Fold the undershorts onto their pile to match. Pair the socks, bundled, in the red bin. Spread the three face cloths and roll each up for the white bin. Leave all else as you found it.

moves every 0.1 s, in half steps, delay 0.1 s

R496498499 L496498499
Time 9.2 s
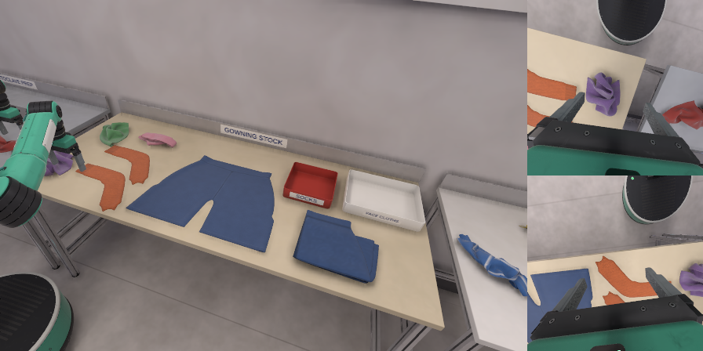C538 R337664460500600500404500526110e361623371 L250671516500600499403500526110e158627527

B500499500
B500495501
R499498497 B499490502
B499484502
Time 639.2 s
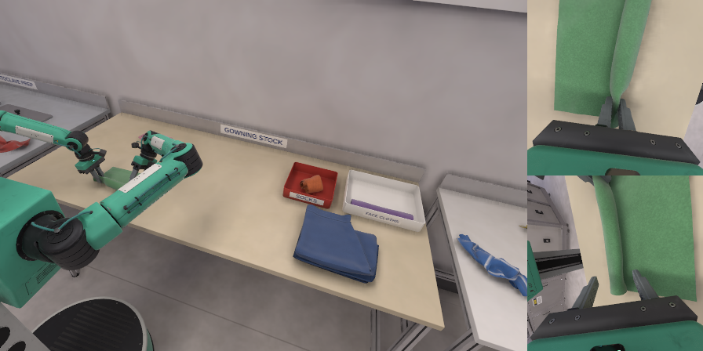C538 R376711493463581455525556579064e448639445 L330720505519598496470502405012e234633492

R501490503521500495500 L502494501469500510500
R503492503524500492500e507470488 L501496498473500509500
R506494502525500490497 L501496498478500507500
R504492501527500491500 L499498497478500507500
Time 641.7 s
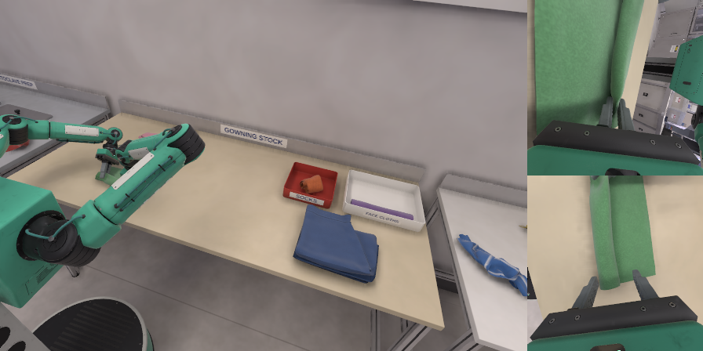C538 R378710492487596527529478593064e453613431 L331719507495560420481421441010e262653500

R494534493504500500497
R501530498
R501524498500500500487
R498514499
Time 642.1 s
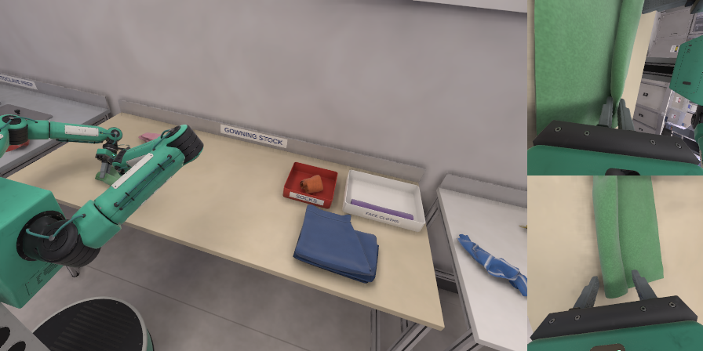C538 R376717491489594532529472592061e451617434 L331719507495560420481421441010e262653500

R498506499500500500494
R501502498
R501502498
R499500497500500500494
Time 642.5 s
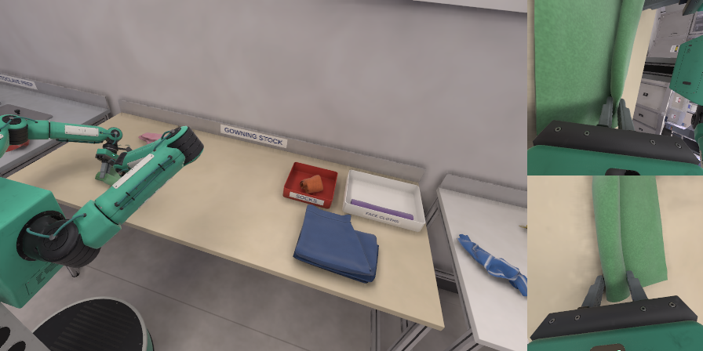C538 R376720491489594532529472592042e451618435 L331719507495560420481421441010e262653500

R499500497
hold
hold
R501498498500500500494
hold
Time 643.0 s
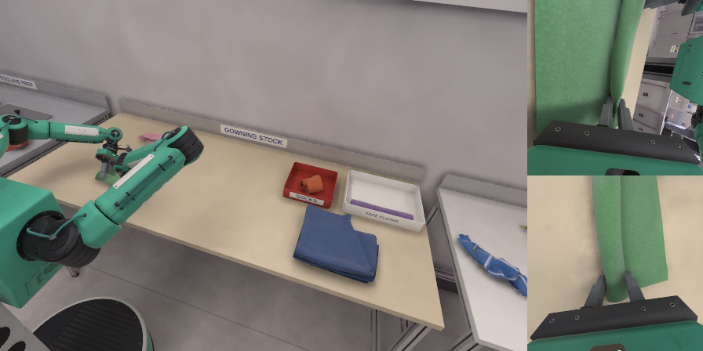C538 R376720491489594532529472592036e451618435 L331719507495560420481421441010e262653500

hold
R498500499
R498500499502500501490
R499498497502500501490
R501496496500500500492
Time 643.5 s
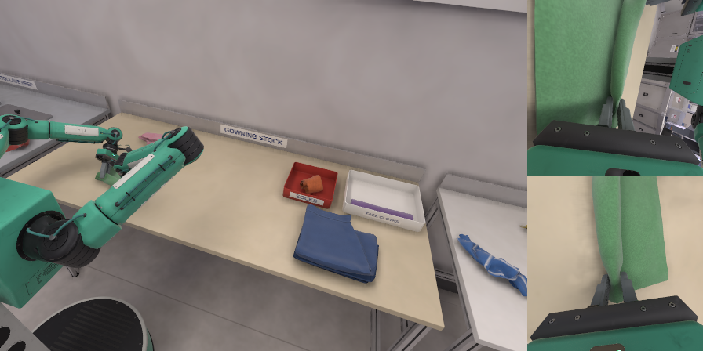C538 R376720491489594532529472592021e451619436 L331719507495560420481421441010e262653500

R501494498
R498492499500500500493
hold
R501494498
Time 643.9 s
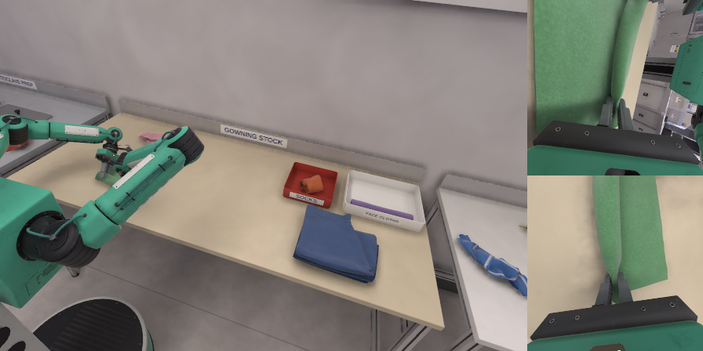C538 R376719491489594532529472591011e452618435 L331719507495560420481421441010e262653500

R501496498
R499498497501500498495
hold
hold
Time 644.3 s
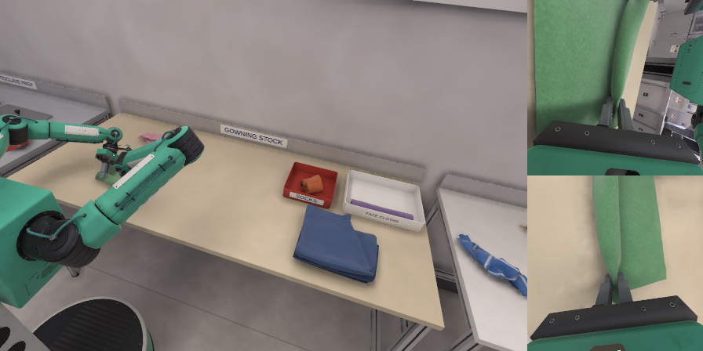C538 R376719491489594532529472591011e451618435 L331719507495560420481421441010e262653500

R501498498
hold
L500496496499500502512
L497490490
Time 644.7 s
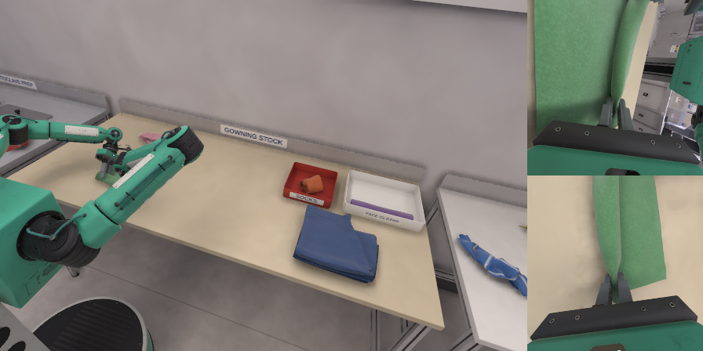C538 R376719491490594532529472591011e451618435 L331719507495560420481421441013e262653500

L495484485500500500518
L495480485
L495486490500500500519
L498486493
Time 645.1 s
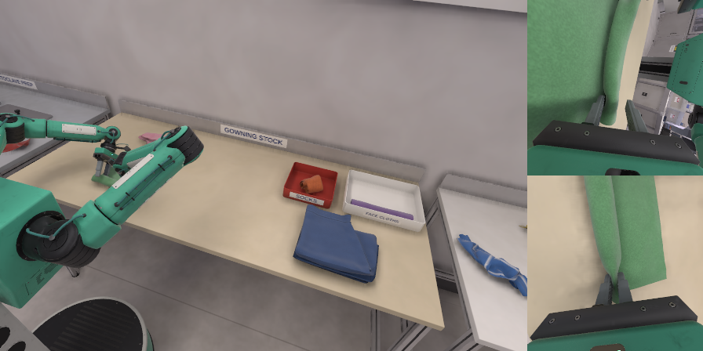C538 R376719491490594533529472591011e451618435 L331716505495560420482421442050e260651500

L499490497501500498504
L504494508508500496500
L506496517515500495503
L508496520517500495500
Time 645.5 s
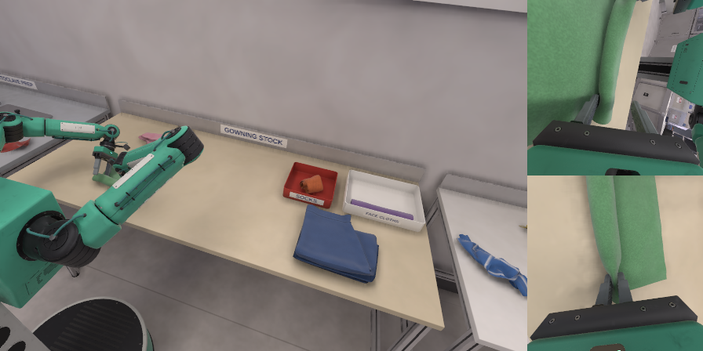C538 R376719491490594532529472591011e451618435 L331714506496563422480423439064e259650500

R499498497497500501500 L507496522519500494500
R499498497488500504500 L506498517519500494500
R499500497476500508500 L503496510520500492500
R501500498469498510500e504520508 L502492505522500493500
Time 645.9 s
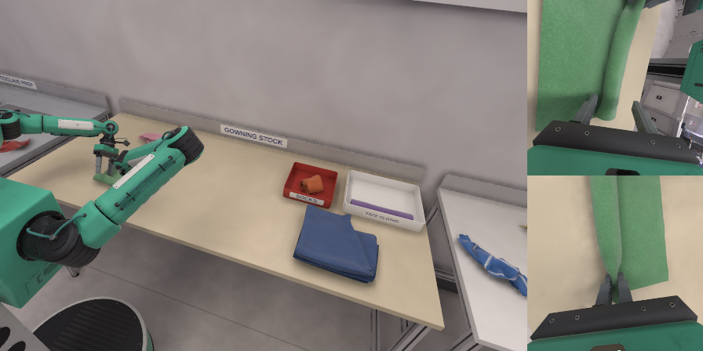C538 R376719491488596527530478593011e452618435 L332714510499573431477433429064e258647500

R502498501469498510500 L502488505522500493500
R501494503471500510500 L500488504522500493500
R501496503469500510500 L500488504520498492500
R501496503469500510500 L503488503520498492500e485476494
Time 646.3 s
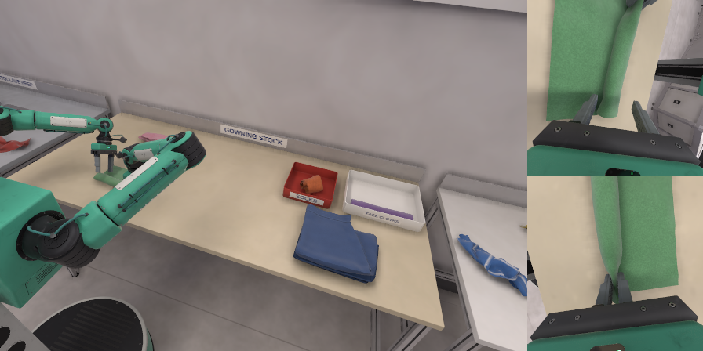C538 R377719492480598505530501595011e453623436 L333712512503583444474446420064e253642499

R499498502469500510504 L501490503522500493500
R499498502473500509500 L501492503524500494500
R500496500478498507500 L500494504526500493500
R500496500478498507500 L500494504527500491500
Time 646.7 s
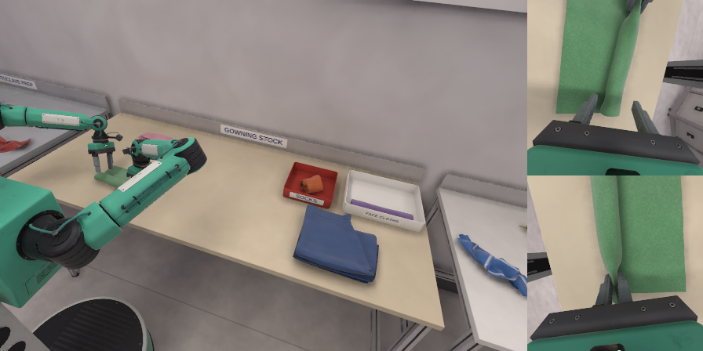C538 R377718493474595484529524593011e452630440 L333710513507590458472461412064e248637497

R500496500478500507500 L499492504527500491497
R500498500479500505500 L497494503527500491500
R501498498479500505500 L497494503527500491500
R501496498478500507500 L497494503527500491500
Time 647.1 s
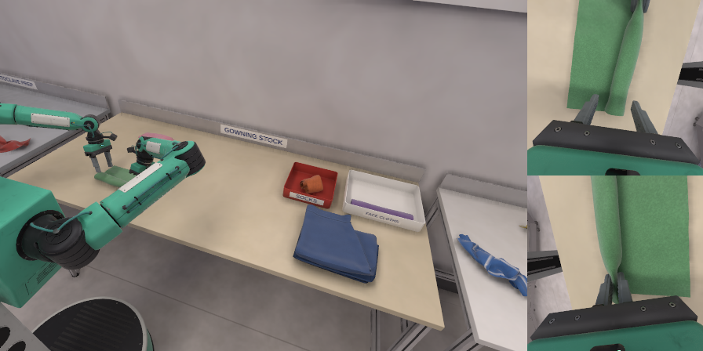C538 R377718493469590468527541587010e450637443 L333709514514597479470484406061e240632494

R502496501480500508500 L499496502526500493500e481482489
R502496501480500508500 L499496502528500493500
R500498500478500507500 L499496502526500493500
R499498502476500506500e475524521 L496498499520500492500
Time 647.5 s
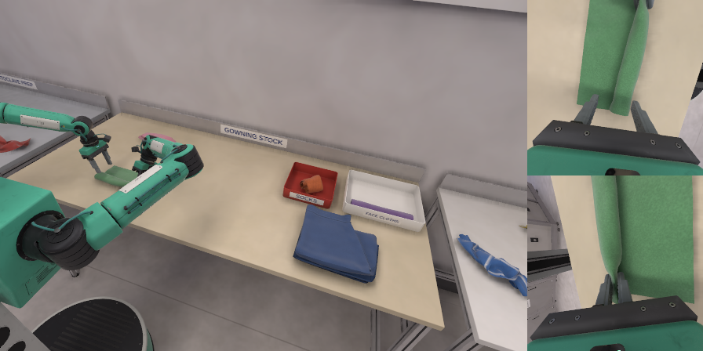C538 R377717493465583457525553581010e449641445 L333709515519598496469502405061e237629492

R501498503474500507500 L496500492513500494500
R501498503471500509500 L498500489512500496500
R502500501471500509500 L497502486511498498503
R502500501473498509500 L495504483511500498500
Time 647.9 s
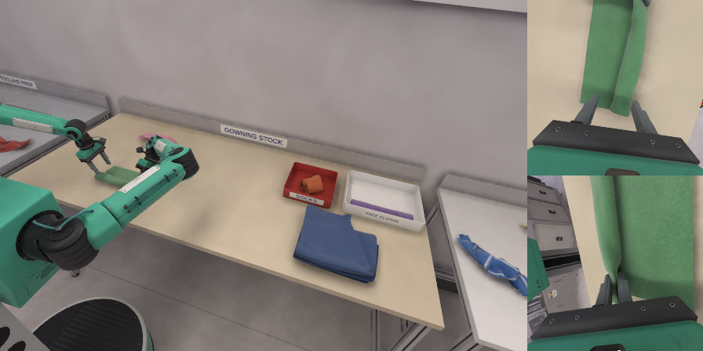C538 R377717494461571442522569569010e444646449 L332709514523597507469514406061e233627490

R503500503473498509500 L495506483510500497500
R501500503483500505500 L498504489505500498500
R501500498493500502500 L500500496
hold
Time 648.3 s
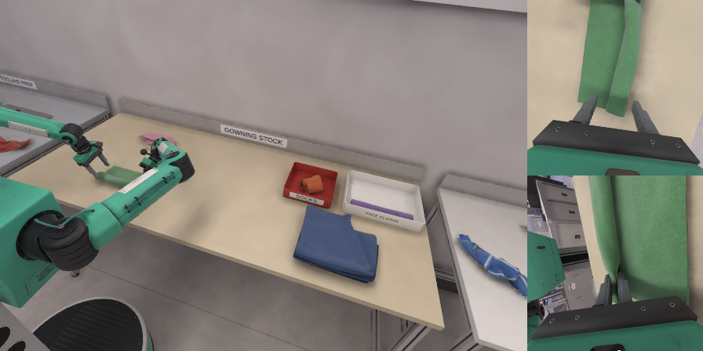C538 R377718495458560432518579558010e439653453 L331710511525596512470519407064e231627489

hold
hold
hold
L500512496510500497497
L500524496519500494496e500502500
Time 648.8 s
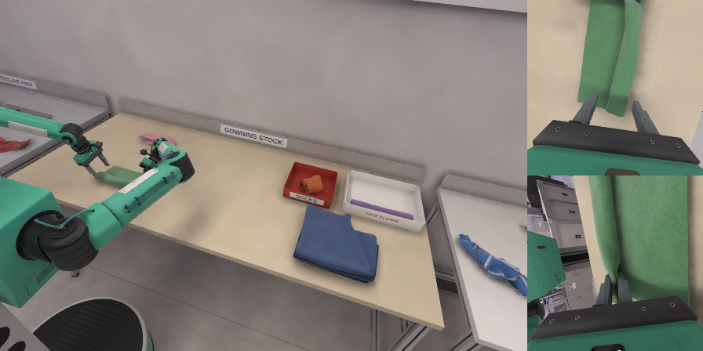C538 R377718495458560432518579558010e439653453 L331710511525596513470520407064e231627489

L500532496
L501532498505500498500
L501530498
L501524498500500500485
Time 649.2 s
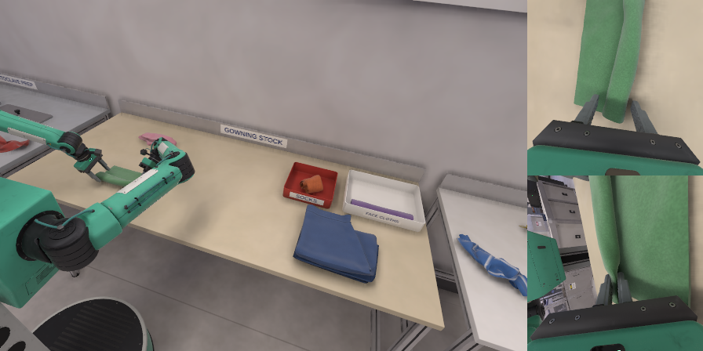C538 R377718495458560432518579558010e439653453 L331718511527594520471528409060e231628489

L501514498
L501506498
hold
hold
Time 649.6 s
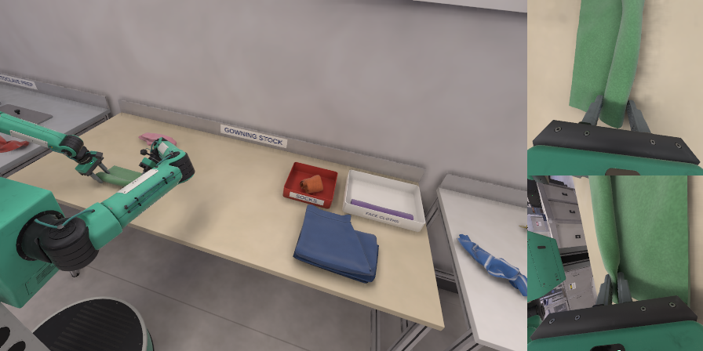C538 R377718495458560432518579558010e439653453 L331721511527594520471528409045e231630490

L499500497500500500496
hold
hold
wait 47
L501500498502500501496
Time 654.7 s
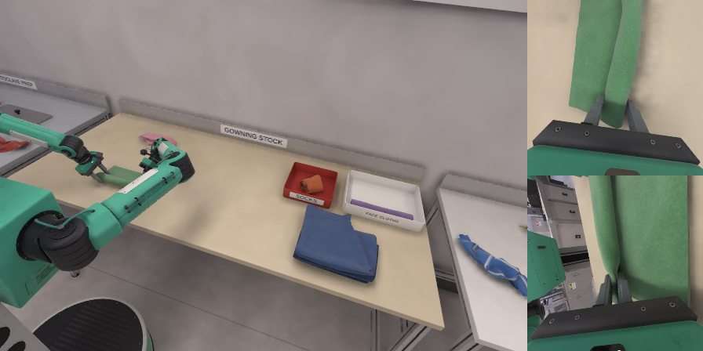C538 R377718495458560432518579558010e439653453 L331721511527594520471528409041e231631490

hold
L501500498500500500500
hold
hold
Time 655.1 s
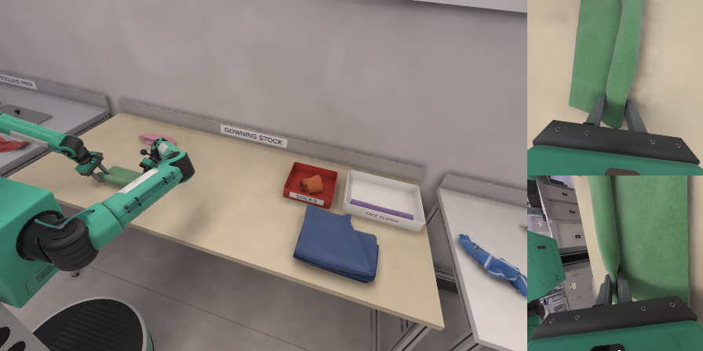C538 R377718495458560432518579558010e439654453 L331721511527594520471528409037e231631490

hold
L501500498500500500496
hold
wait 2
L501498498500500500490
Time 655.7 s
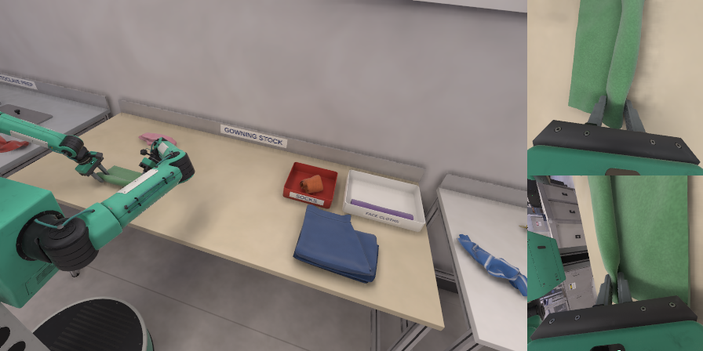C538 R377718495458560432518579558010e439654453 L331721511527594520471528409033e231631490

L501496498
L501494498502500501490
L501492498
L501492498500500500493
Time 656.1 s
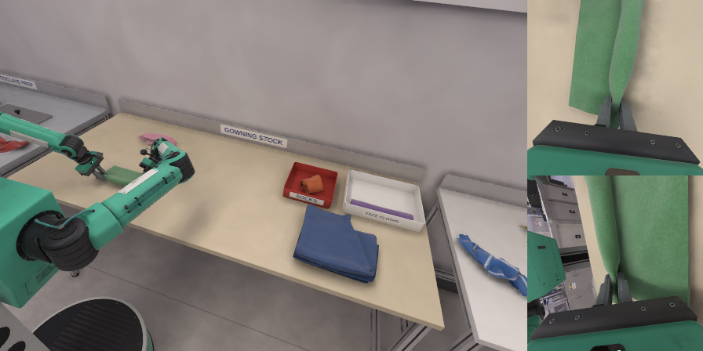C538 R377718495458560432518579558010e439654453 L331721511527594520471528409014e231630490

L501494498
hold
hold
L499498497500500500497
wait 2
L501498498
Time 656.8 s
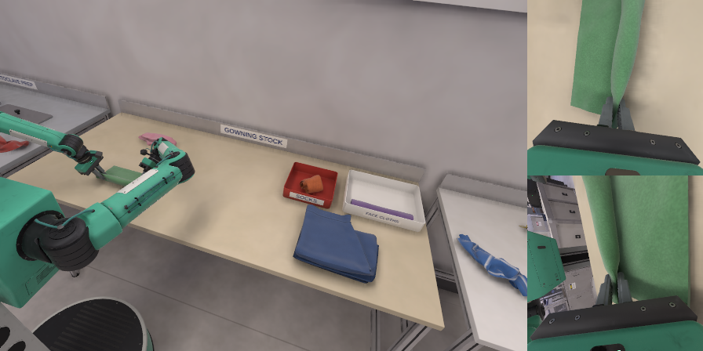C538 R377718495458560432518579558010e439653453 L331720511527594520471528409010e231630490

hold
R498494493500500500512
R497486486
R495480483500500500524
R497480486
R499484491500500500518
